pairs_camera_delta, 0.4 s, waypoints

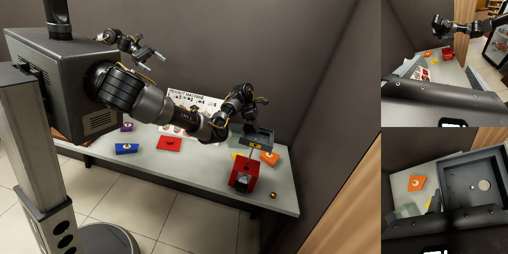R 337 11 1095, 43 86 28, -34 44 -83, 16. L -177 -323 1136, 81 58 -14, -55 63 -55, 110. Base. Camera 841, 13 -84 -52

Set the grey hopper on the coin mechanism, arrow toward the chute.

R: position x=-14 y=+90 z=+55 rotation rx=-0.2 ry=+0.0 rz=+0.0 grip=-16 | L: position x=+0 y=+0 z=+0 rotation rx=+0.1 ry=+0.0 rz=+0.0 | base forward=+0 left=+0 turn_left=+0.0
